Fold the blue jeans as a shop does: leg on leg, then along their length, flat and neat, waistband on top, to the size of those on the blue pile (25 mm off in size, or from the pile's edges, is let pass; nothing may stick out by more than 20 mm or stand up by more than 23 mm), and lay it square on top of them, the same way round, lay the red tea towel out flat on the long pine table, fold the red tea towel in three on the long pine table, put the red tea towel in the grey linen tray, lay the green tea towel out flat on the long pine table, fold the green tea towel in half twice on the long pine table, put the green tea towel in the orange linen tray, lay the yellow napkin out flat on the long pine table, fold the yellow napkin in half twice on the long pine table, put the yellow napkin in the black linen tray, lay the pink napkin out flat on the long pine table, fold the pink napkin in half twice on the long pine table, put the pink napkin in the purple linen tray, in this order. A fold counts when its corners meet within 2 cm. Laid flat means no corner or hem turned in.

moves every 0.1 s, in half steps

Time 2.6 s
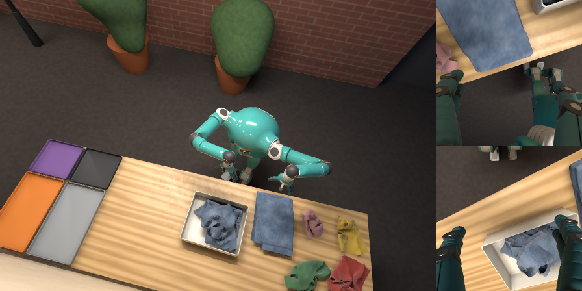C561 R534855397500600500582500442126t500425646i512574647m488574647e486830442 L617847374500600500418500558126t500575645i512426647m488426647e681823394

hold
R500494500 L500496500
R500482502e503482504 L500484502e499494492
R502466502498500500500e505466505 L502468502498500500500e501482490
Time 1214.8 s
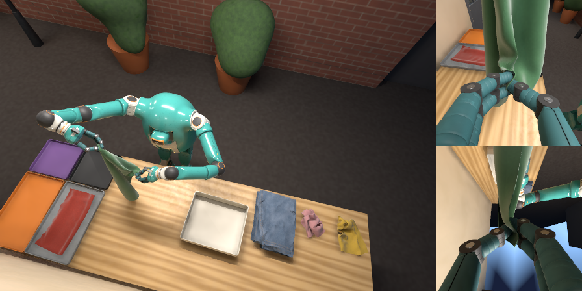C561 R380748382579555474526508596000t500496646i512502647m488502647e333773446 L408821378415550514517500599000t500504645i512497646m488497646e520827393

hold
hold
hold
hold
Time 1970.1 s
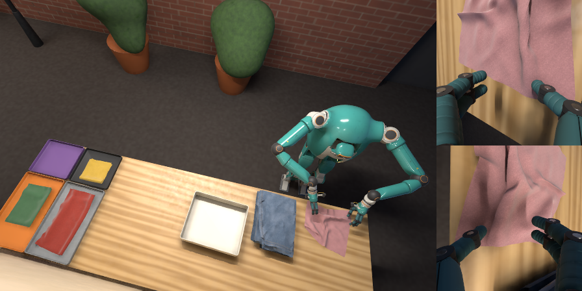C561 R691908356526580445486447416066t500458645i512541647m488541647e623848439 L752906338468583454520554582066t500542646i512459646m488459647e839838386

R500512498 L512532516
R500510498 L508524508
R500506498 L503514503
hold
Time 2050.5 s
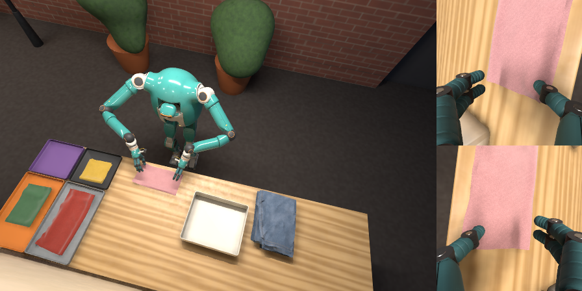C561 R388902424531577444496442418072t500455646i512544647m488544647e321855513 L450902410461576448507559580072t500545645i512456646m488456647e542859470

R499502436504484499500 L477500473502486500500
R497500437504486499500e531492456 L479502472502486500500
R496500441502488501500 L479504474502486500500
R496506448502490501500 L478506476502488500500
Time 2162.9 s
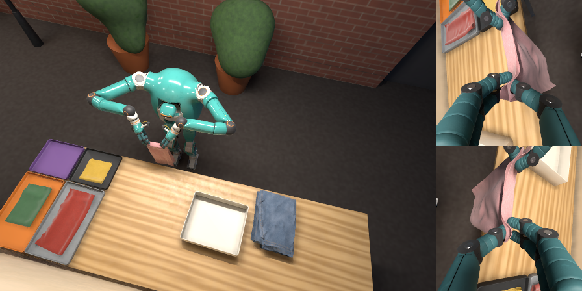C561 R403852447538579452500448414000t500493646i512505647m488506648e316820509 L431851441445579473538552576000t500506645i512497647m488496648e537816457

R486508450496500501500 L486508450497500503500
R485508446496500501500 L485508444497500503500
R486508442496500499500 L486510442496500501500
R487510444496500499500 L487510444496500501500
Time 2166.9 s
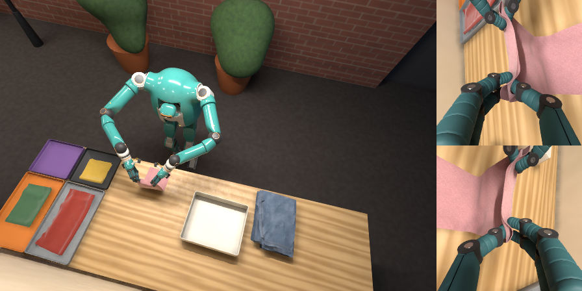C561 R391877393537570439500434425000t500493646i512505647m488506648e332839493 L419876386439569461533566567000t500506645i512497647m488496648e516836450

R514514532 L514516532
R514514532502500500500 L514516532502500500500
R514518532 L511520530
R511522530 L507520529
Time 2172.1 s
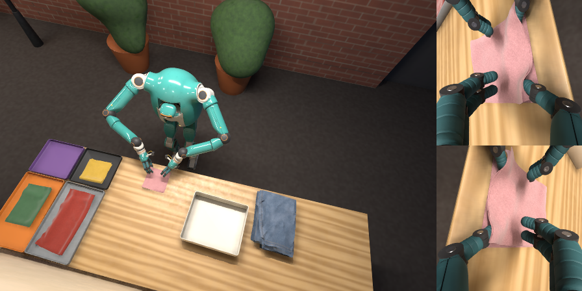C561 R402911424538573443500439421036t500473645i512526647m488526646e326858509 L428910418441573465535562570036t500528645i512474646m488474646e533854462

R504500524 L506500523
R504498524 L506498525
R506494525 L507494527
R508492527 L507490527
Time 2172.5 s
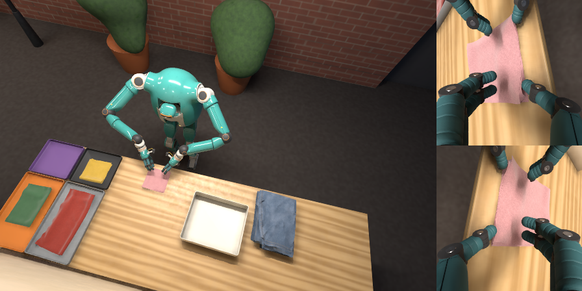C561 R403910430538573443500439421036t500473645i512526646m488526646e325859511 L430910424441573465535562570036t500527645i512474647m488474646e535855464

R508488525 L507486527
R506488523 L507486527
R502492516 L504492518
hold
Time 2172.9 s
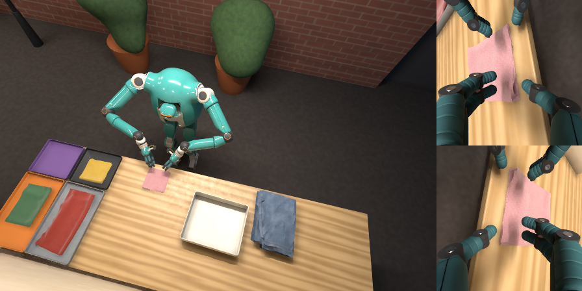C561 R404908435538573443500439421036t500473645i512526646m488526646e323859513 L431907429441573465535562570036t500527645i512474647m488474646e538855466

hold
hold
R502500500 L501496496502500500500t500509500i500492500m500491500
L502490491504498499500t500515500i500485500m500485500
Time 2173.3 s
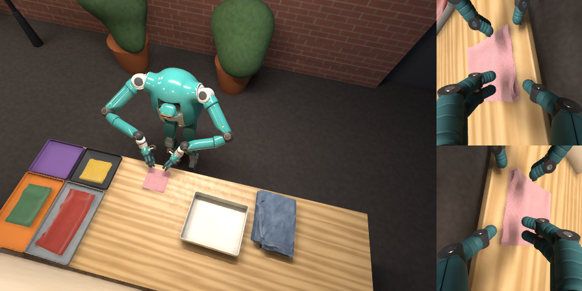C561 R405908435538573443500439421036t500473645i512526646m488526646e323859513 L431907428441573466535561571044t500531646i512470647m488470647e538855465

L503486485504498499500
L503484479505498497500
L504484472505496497500
L506486472505496497500
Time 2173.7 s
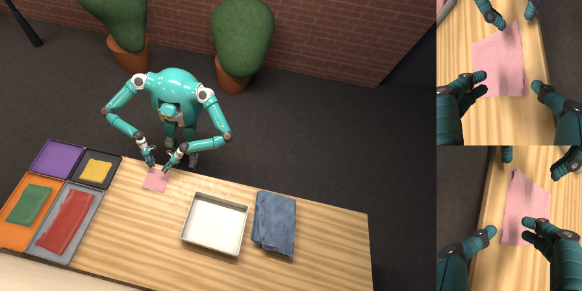C561 R405908435538573443500439421036t500473645i512526646m488526646e323859513 L432903423444576467534558574065t500542645i512459647m488459646e537851463

L506490472507496496500
L506492472508496498500
L504498472506498499500
L502502473
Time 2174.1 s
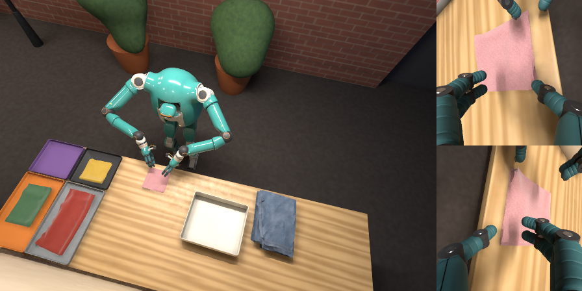C561 R405908435538573443500439421036t500473645i512526646m488526646e323859513 L433902417446578469534554577066t500542645i512459646m488459646e535847461

L499508480
L497510488
L499508496500498500500
hold
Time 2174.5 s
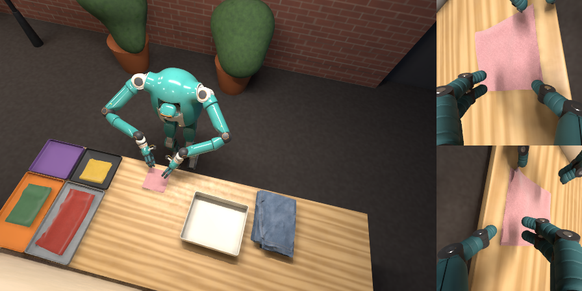C561 R405908435538573443500439421036t500473645i512526646m488526646e323859513 L433904415446578469533554578066t500542645i512459646m488459646e534848460

L500500500
hold
L500500498
L500508498
L497514497
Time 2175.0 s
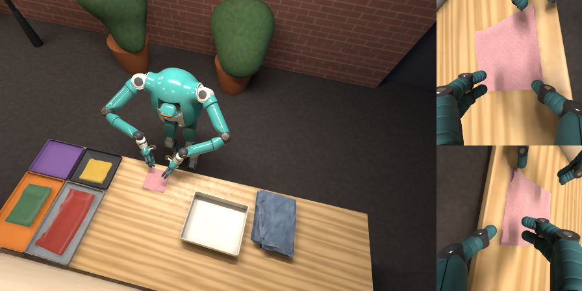C561 R405908435538573443500439421036t500473645i512526646m488526646e323859513 L433905415446578469533554578066t500542645i512459646m488459646e533848460

L493512496
L490506494
L490504494
L493506496
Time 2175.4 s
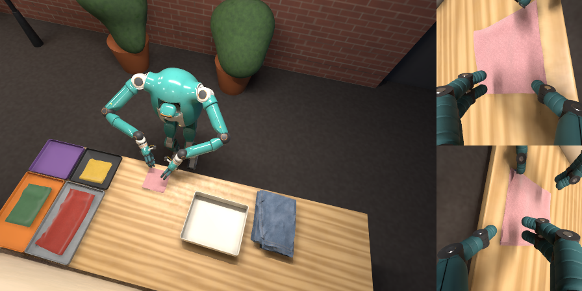C561 R405908435538573443500439421036t500473645i512526646m488526646e323859513 L431907414446578469533553578066t500542645i512459646m488459646e531850459

L493506496
L493506496
L495504497
hold
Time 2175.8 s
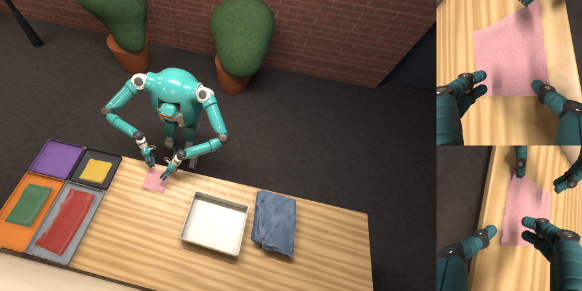C561 R405908435538573443500439421036t500473645i512526646m488526646e323859513 L430908413446578469533554578066t500542645i512459646m488459646e530850459

hold
R505500505498500500500
R511500512
R519500518496500501500
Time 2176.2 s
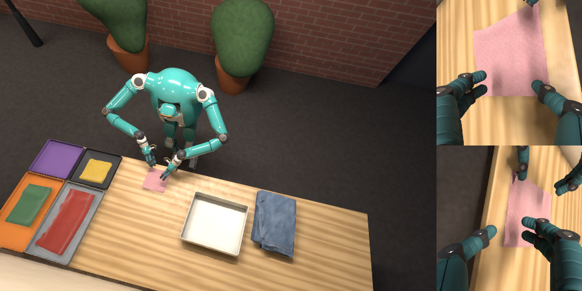C561 R406908436537573442500438422036t500473645i512526646m488526646e324860514 L430908413446578469533554578066t500542645i512459646m488459646e530850459

R523502519492500500500
R525506519492500500500
R523508519494500499500
R524508515
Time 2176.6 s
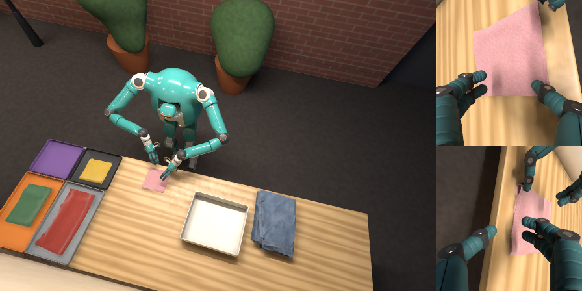C561 R411909440538569439500434425036t500473645i512526646m488526646e326865516 L430908413446578469533554578066t500542645i512459646m488459646e530850459

R524512513498500500500
R524516513
R524518513
R519518510
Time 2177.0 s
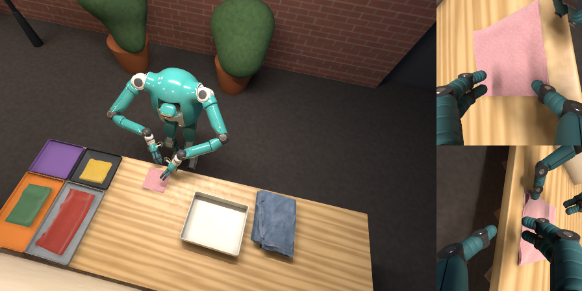C561 R417912443538569438500433425036t500473645i512526646m488526646e329870516 L430908413446578469533554578066t500542645i512459646m488459646e530850459

R514514505
R506508501
hold
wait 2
L500502500
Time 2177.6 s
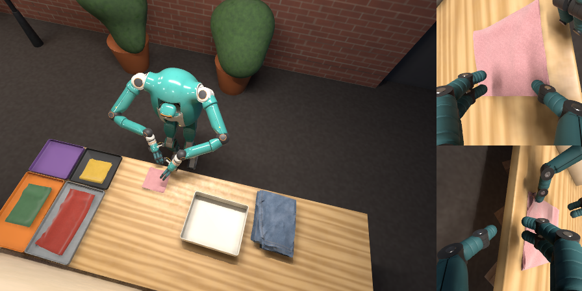C561 R418914443537569438500434425036t500473645i512526646m488526646e331872516 L430908413446578469533554578066t500542645i512459646m488459646e530850459

L500504500
L498506500
hold
L498504499
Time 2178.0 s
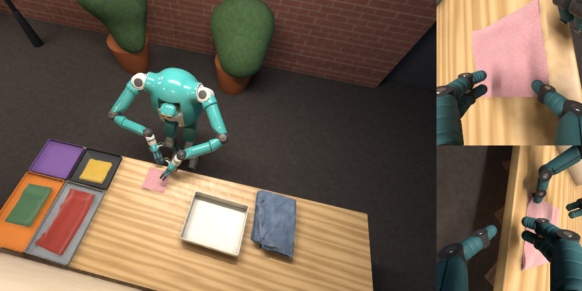C561 R418914443537569438500434425036t500473645i512526646m488526646e331872516 L429908413446578469533554578066t500542645i512459646m488459646e529851459

L497504497
hold
hold
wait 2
L500496500
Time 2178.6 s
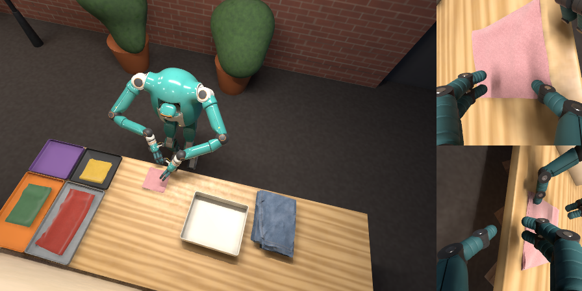C561 R418914443537569438500433425036t500473645i512526646m488526646e331872516 L429909413446578469533554578066t500542645i512459646m488459646e529851459

L500492500
L500486500
L500484500
L497480497
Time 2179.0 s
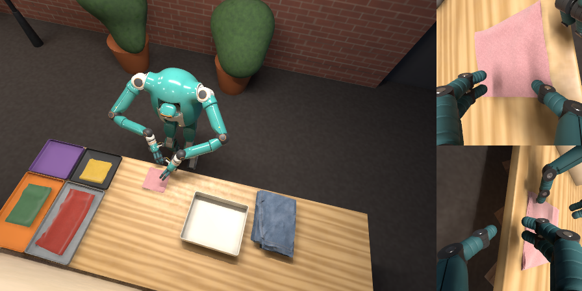C561 R418914443537569438500433425036t500473645i512526646m488526646e331872516 L429906413446578469533554578066t500542645i512459646m488459646e529850459

L497478495
L496484491
L495494489
L491498488
